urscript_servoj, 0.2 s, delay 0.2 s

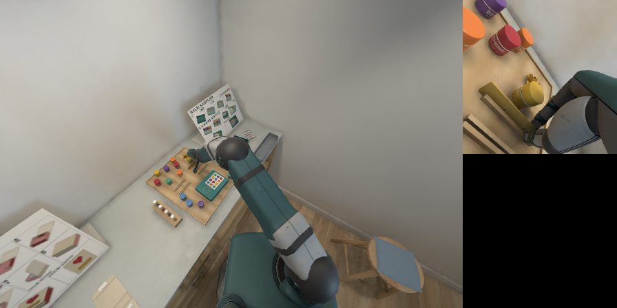R joints -44 62 80 -9 -22, 566 498 30, 30 -2 -95, 47 88 13, 0, tips 15 39 124, 16 52 125, 7 44 72. Torso joints 689. Base. Head 9 51. Camera 15 185 815, 62 10 -78, 16 -99 0
servoj([-0.7755, 1.0902, 1.3945, -0.1628, -0.3831])
rq_move(255)
set_thumb([0.015, 0.039, 0.124])
set_index([0.016, 0.052, 0.125])
set_middle([0.007, 0.044, 0.072])
set_torso([0.689])
set_base([0.000, 0.000, 0.0000])
set_head([0.1593, 0.8898])

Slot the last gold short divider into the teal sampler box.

servoj([-0.7755, 1.0534, 1.4137, -0.1456, -0.3831])
set_thumb([0.015, 0.044, 0.123])
set_index([0.017, 0.048, 0.124])
set_middle([0.007, 0.043, 0.068])
set_base([0.000, 0.000, 0.0004])
